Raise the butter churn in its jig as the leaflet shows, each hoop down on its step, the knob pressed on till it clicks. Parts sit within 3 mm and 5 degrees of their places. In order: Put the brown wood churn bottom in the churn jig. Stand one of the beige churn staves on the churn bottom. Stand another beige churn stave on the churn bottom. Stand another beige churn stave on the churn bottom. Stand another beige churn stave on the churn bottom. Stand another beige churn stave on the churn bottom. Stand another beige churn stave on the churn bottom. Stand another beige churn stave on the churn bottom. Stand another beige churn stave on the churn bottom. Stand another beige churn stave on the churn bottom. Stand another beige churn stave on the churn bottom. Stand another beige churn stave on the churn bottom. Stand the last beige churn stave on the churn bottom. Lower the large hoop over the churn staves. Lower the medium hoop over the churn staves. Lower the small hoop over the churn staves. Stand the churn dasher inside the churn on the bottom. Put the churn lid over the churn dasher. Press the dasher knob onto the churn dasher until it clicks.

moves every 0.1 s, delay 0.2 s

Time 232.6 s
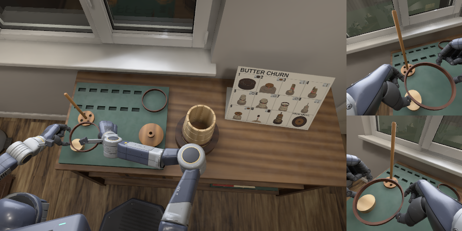C567 R415771337459591498494500600030t514515624i515577626m506544574r490540566l479539560e513710293 L380772335541591502507499400026t511481624i514423626m507456569r490460561l479460555e314701248

R543469496500504500500t507505500e537480481 L553469503500505499500t504501500m500500502r500500502e506503546
R544470498499503500500e535479478 L553469503500505498500m500500502l500500502e511504549
R545471499499503501500 L553469504500505499500r500500502
R545470498500503501500i501497500e532478472 L554469504501505499500i502502500m500500502
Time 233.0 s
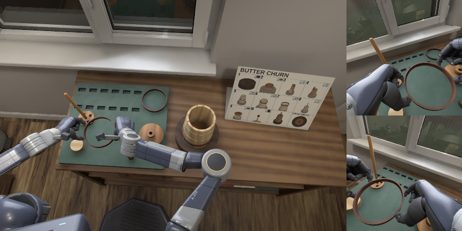C567 R435759337459591501501499600030t515515624i515578626m506544574r490540566l479539560e531702285 L400759337541591500501500400028t511482624i513422625m507456570r490459562l479460556e316703264

R544469497500503501500e530478470 L554469503501505499500
R544468497500503501500t505505500i500497499e526481469 L553469502500505499500r500500501
R544469498500504500500e524483468 L553469502500505499500
R544471498500504500500e520485468 L554470502500505499500t504500501
